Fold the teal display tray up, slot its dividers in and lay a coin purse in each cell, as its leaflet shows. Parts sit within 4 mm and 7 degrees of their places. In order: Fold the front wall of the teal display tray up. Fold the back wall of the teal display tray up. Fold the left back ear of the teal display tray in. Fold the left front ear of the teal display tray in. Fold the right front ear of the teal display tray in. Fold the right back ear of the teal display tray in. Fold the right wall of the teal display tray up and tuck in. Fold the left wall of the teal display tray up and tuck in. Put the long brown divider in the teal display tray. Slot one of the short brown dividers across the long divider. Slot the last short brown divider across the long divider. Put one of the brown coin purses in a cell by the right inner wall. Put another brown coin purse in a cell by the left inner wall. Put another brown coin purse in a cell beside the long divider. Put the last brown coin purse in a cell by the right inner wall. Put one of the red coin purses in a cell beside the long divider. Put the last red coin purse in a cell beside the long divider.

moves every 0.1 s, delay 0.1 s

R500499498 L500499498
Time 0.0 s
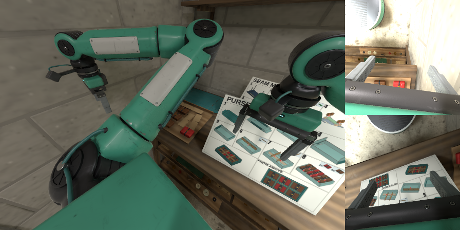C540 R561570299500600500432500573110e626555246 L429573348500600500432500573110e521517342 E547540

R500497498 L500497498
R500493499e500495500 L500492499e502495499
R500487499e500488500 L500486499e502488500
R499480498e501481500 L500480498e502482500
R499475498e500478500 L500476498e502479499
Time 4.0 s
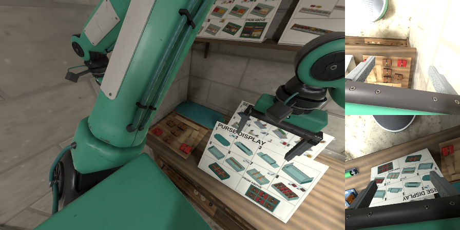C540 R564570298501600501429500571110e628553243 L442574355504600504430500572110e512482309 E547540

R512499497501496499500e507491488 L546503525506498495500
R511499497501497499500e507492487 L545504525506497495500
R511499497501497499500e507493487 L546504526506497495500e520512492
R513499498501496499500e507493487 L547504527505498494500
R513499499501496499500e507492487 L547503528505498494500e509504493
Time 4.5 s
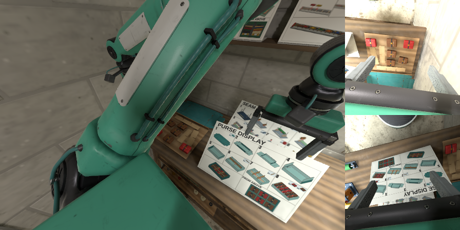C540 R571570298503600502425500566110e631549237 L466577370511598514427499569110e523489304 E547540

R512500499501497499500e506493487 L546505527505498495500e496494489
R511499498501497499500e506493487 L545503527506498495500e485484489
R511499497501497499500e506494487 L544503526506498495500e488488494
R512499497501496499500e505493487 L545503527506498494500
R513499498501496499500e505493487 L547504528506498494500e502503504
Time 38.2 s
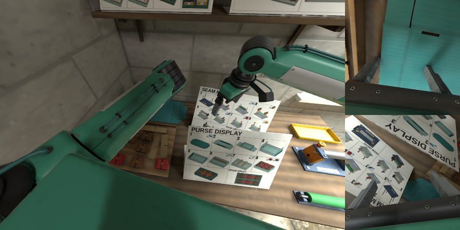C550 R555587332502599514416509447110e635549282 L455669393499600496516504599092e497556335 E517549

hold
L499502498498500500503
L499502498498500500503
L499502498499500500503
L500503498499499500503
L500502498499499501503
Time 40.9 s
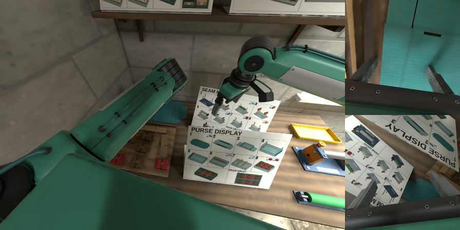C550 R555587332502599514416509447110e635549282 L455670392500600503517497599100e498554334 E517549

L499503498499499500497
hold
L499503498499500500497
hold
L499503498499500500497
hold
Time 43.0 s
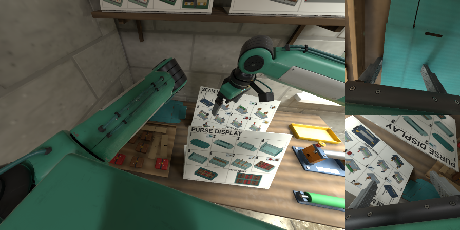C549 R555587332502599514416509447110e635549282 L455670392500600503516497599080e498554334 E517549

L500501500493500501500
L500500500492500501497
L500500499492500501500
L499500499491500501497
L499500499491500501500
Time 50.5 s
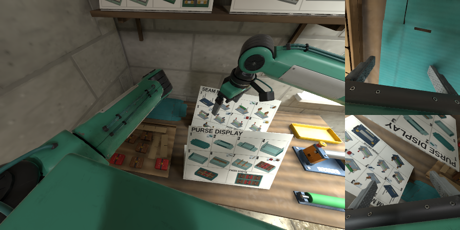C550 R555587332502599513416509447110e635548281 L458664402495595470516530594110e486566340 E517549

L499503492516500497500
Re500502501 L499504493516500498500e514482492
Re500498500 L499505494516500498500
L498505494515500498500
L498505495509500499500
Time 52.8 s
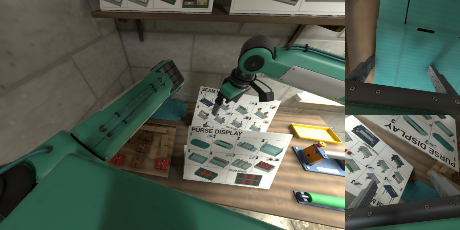C550 R555587332502599514416509447110e635548282 L458668400500600503516497599110e496556335 E517549

hold
hold
L500500502499500500500
L500501502497500500500
L500502503495500500500
L500502503494500501500
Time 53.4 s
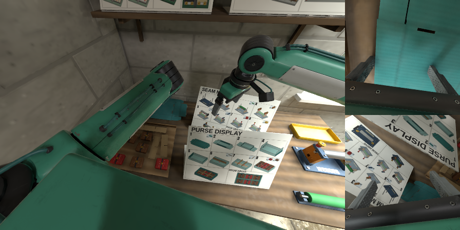C550 R555587332502599514416509447110e635548282 L458668400500600500516500599110e495557336 E517549

hold
hold
hold
hold
L499499499501500500500
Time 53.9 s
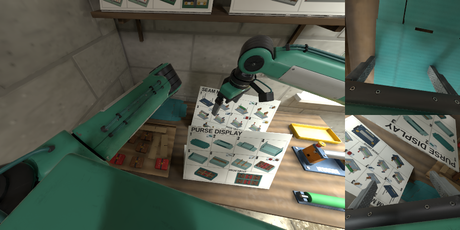C550 R555587332502599514416509447110e635548282 L458669401499600495516505599109e494559337 E517549

L499497498502500499500
L499495497503500499500
L499494496504500499500
L500497494504500499500
L499502492504500500500
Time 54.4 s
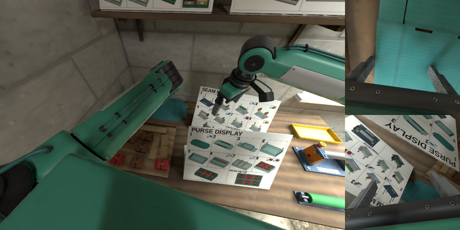C550 R555587332502599514416509447110e635548281 L458667400500600500516500599110e495556335 E517549

L499506493503500500500
L499506497
L499504502
L499502504
L500501505
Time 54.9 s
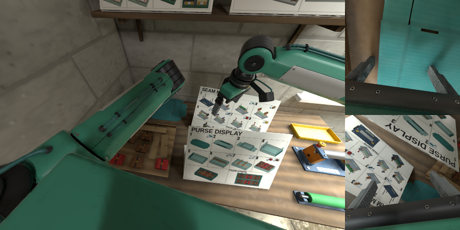C550 R555587332502599514416509447110e635548282 L458669399501600503516497599110e496556335 E517549

L500500506
L500497504
L500493502
L500488502
L500486502
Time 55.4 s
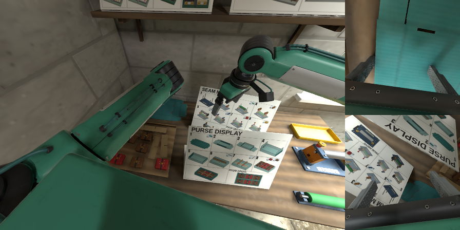C550 R555587332502599514416509447110e635548282 L458669400501600503516497599110e496556335 E517549

L500486503
L500486503
L500486503
L500488503
L500492503
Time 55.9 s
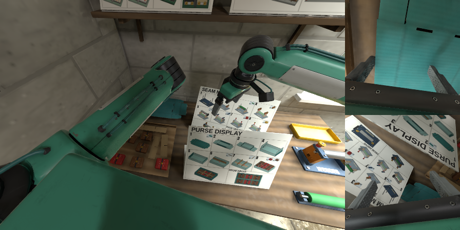C550 R555587332502599514416509447110e635548282 L458662401501600503516497599110e497552335 E517549

hold
hold
hold
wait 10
L500500503498500501500
L500502504494500501500
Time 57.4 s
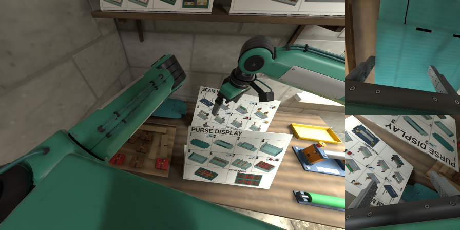C550 R555587332502599514416509447110e635548282 L458661401501600502516498599110e497551334 E517549

L501504505492500501500
L501504506492500501500
L501503508492500501500
L501503510493500501500
L502503510494500501500
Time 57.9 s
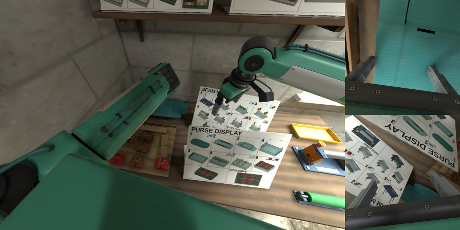C549 R556587333502599514416509447110e635548283 L458663402498599484516517597110e493559338 E517549

L502503510494500501500
L502505510494500501500
L502506510494500501500
L499505505494500501500
L499501501495500500500
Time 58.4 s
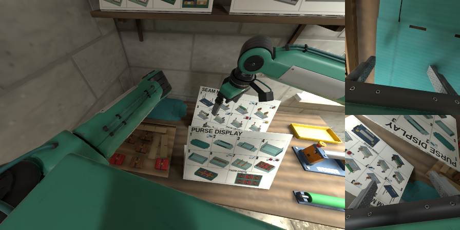C550 R556587332502599513416509447110e635548281 L459665404495596471515530594108e485567340 E517549

L499503500
hold
hold
hold
L498501498
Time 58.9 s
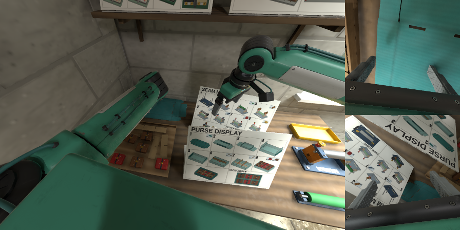C549 R555587333502599514416509447110e635548282 L459665406496595468516532593108e482570343 E517549

L498498496
L497496495
L498495493
L499498491505500500500e510489497
L499501490511500499500
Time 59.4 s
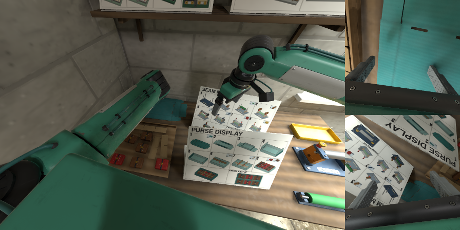C550 R555587332503599513416509447110e635548281 L458663403496595469516532594110e484567341 E517549

L499503490514500498500
L498504491514500498500
L498505492514500498500
L498504492513500498500
L498504494509500499500
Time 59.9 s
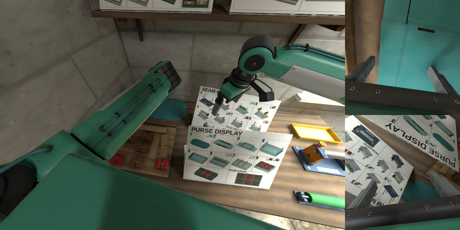C550 R555587332502599514416509447110e635548282 L458666399499600493516507598110e494557336 E517549

L499505497
L500505500
L500505501
L499505500
L499505498
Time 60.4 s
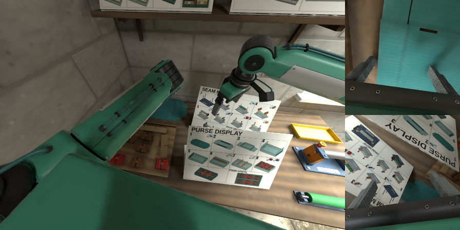C550 R555587332502599514416509447110e635548282 L458669399500600498516502599110e495556335 E517549

L499506498
L499508498
L499508498
hold
hold
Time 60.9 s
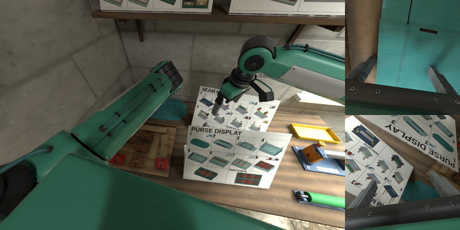C549 R555587333502599514416509447110e635548283 L457669400500600501516499599109e495557337 E517549

L499507498497500500494
hold
L499507497497500500494
hold
L499508497497500500494
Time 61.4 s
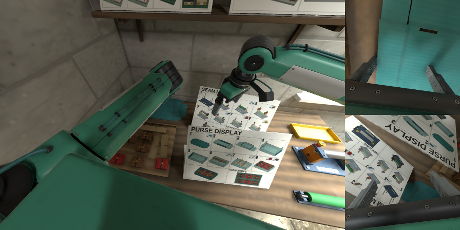C549 R555587333502599514416509447110e635548283 L457669400500600501516499599101e495557337 E517549

hold
L499508498497500500494
hold
L500508500497500500494
hold
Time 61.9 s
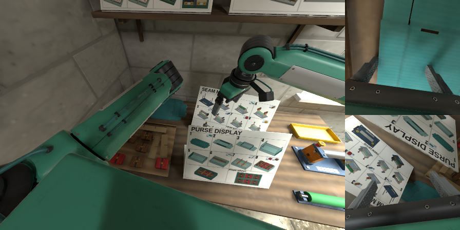C549 R556587333502599514416509447110e635548283 L457669400500600500516500599096e495557337 E517549

hold
L500508500498500500500
L500508500498500500494
hold
L500508501498500500504
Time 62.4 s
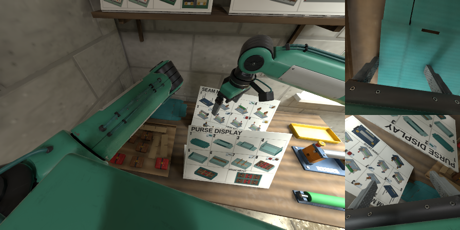C549 R556587333502599514416509447110e635548283 L457669400500600500516500599093e495557337 E517549

hold
L500508501498500500504
hold
hold
L500508502498500500504
hold
hold
hold
hold
hold
L500508502
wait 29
L500508502499500500514
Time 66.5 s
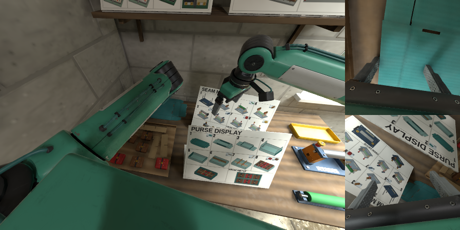C549 R556587333502599514416509447110e635548283 L457669399500600500516500599091e495557337 E517549

L500508502499500500512
hold
hold
hold
hold
L499508499499500500500
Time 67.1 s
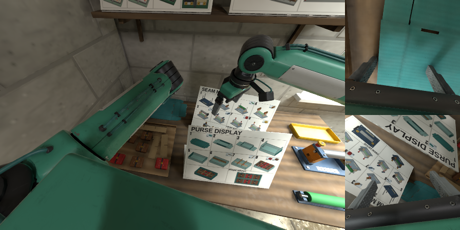C549 R556587333502599514416509447110e635548283 L457669400500600501516499599102e495557337 E517549

L499508498500500500500
hold
L499507498499500500500
hold
hold
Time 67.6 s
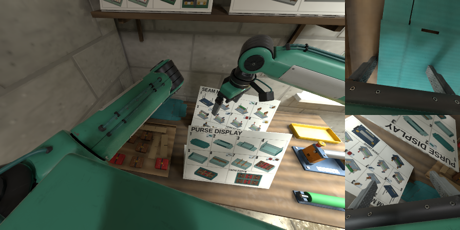C549 R555587333502599514416509447110e635548282 L457669399500600502516498599103e495556336 E517549

L499507498499500500495
hold
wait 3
L499507497499500500495
hold
L499507498498500500495
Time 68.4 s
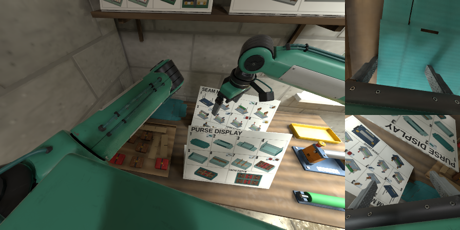C549 R555587333502599514416509447110e635548282 L457669399500600503516497599095e496556336 E517549

hold
L499507498499500500495
hold
L499507499498500500495
hold
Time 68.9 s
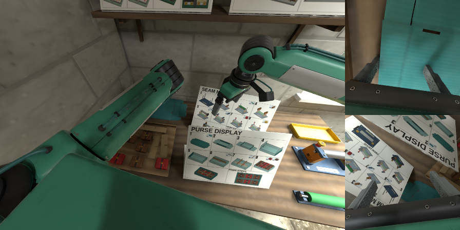C549 R556587333502599514416509447110e635548283 L457669399500600503516497599090e496556336 E517549

L499507500498500500495
hold
L499507500498500500505
hold
L499507501498500500505
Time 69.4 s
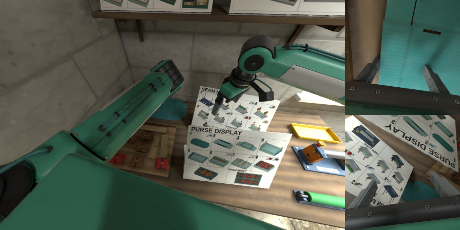C549 R556587333502599514416509447110e635548283 L457669399500600503516497599088e496556336 E517549

hold
L499507501499500500500
hold
hold
L499507501498500500505
hold
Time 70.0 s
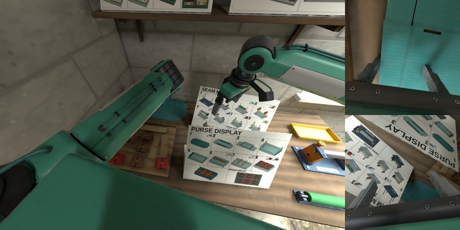C549 R556587333502599514416509447110e635548283 L457670399500600503516497599087e496556336 E517549

hold
hold
L500507502499500500500
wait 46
L500506502495500500500
L500504502491500501500
L500503502489500501500
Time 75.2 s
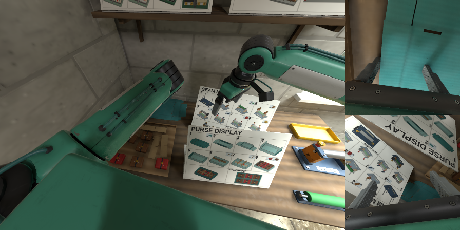C549 R556587333502599514416509447110e635548283 L457669399500600502516498599086e496556337 E517549

L500503502489500501505
L500503502489500501500
L500503503489500501505
L500503503489500501500
L500502503489500501505
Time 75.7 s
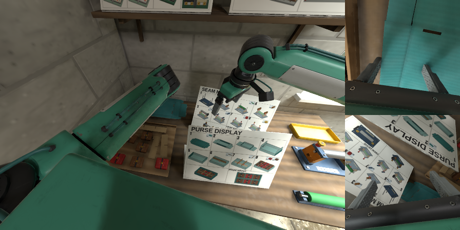C549 R556587333502599514416509447110e635548283 L457667399498599484516516597084e492561339 E517549

L500503504489500501505
L500503504489500501505
L501503504490500501505
L500504504491500501505
L501504504491500501505
